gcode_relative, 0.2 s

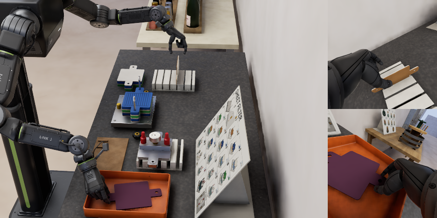R 406 -519 817, 36 9 -93, 25 -97 0, 20, tips 13 17 104, 12 60 105, 5 38 53, -9 36 47, -18 35 43. L 597 296 966, 0 -34 -94, -100 -1 0, 34, tips 12 -7 105, 12 -71 105, 5 -37 62, -8 -34 55, -18 -33 50. Base. Camera 698 -1558 1882, -8 83 -56, 100 8 -1

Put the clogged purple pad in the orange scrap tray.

T1 G91 G1 X0.0 Y0.0 Z0.0 A0.0 B0.0 C0.0 S22.5
T1 M100 (thumb) 0.3 -7.3 1.0
T1 M100 (index) -0.6 7.7 1.0
T2 G91 G1 X0.0 Y0.0 Z0.0 A0.0 B0.0 C0.0 S33.9
